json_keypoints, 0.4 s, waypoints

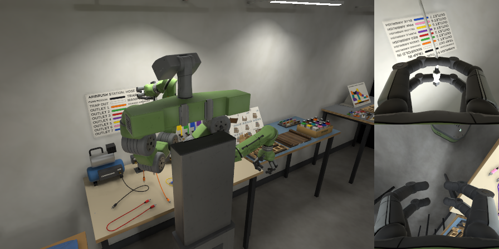R 15 -512 199, 0 0 -100, 91 41 0, 25, tips 19 -21 131, 18 21 131, -18 21 131, -18 -21 131. L 495 45 642, 86 34 -38, -21 92 34, 0, tips 19 6 129, 18 -4 129, -18 -11 128, -18 11 129. Base. Camera -753 410 982, 81 -43 -39, -48 -88 -3
{"right": {"points": [14.6, -512.8, 318.8, -5.9, -521.8, 198.7, 35.4, -503.1, 198.8], "thumb": [18.6, -20.7, 130.8], "index": [18.4, 20.8, 130.6], "middle": [-18.4, 20.7, 130.8], "ring": [-18.4, -20.7, 130.7]}, "left": {"points": [392.5, 3.8, 688.0, 493.2, 54.2, 645.3, 497.5, 35.9, 638.5], "thumb": [19.0, 6.2, 129.0], "index": [18.4, -3.7, 128.6], "middle": [-18.4, -11.2, 128.0], "ring": [-18.4, 11.3, 128.6]}, "base": [0.0, 0.0, 0.000]}

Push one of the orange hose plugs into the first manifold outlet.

{"right": {"points": [14.3, -512.6, 318.8, -6.0, -521.7, 198.8, 35.1, -503.1, 198.9], "thumb": [18.5, -21.0, 130.5], "index": [18.4, 20.5, 130.4], "middle": [-18.4, 21.0, 131.0], "ring": [-18.4, -20.1, 130.7]}, "left": {"points": [393.2, -11.7, 688.8, 494.0, 38.5, 646.1, 498.2, 20.1, 639.3], "thumb": [18.2, -8.2, 117.7], "index": [18.4, 19.2, 109.9], "middle": [-18.4, 11.9, 112.9], "ring": [-18.4, -12.6, 111.3]}, "base": [0.2, 14.2, 0.000]}
